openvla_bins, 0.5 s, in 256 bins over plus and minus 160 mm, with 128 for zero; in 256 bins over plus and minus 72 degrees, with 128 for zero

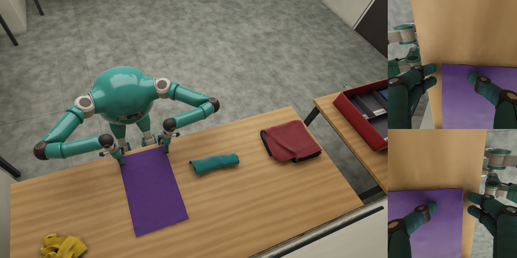R -412 169 1421, 8 47 88, -35 -81 47, 47, tips 0 -33 145, 12 32 147, -12 32 147. L -186 110 1479, -25 56 79, 34 81 -47, 48, tips 0 33 145, 12 -32 147, -12 -32 147. Base. Camera 2130, 8 -55 -83

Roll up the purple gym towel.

128 129 131 128 128 128 96 128 128 128 128 128 128 128 128 128 127 131 131 128 128 128 97 128 128 128 128 128 128 128 128 128 128 128 128
